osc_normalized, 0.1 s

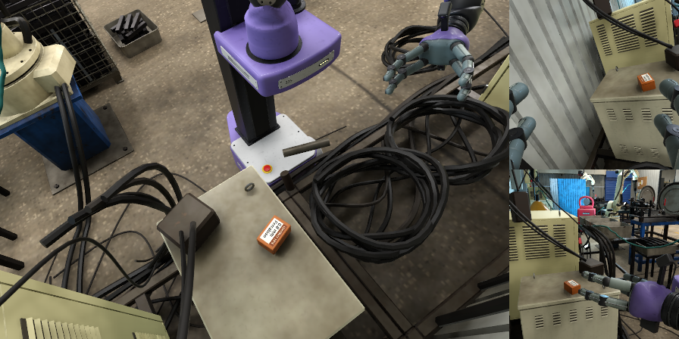R 483 82 214, 41 -91 -7, -88 -37 -30, 118, tips 18 -67 147, 18 67 147, -18 67 147, -18 -67 147. Camera 720 -399 674, -51 19 -84, 53 84 -13

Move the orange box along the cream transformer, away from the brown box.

[-0.004, -0.068, -0.015, 0.052, -0.100, -0.080, -0.60, 0.000, 0.024, -0.004, 0.000, -0.024, -0.005, 0.000, -0.024, -0.005, 0.000, 0.024, -0.005]
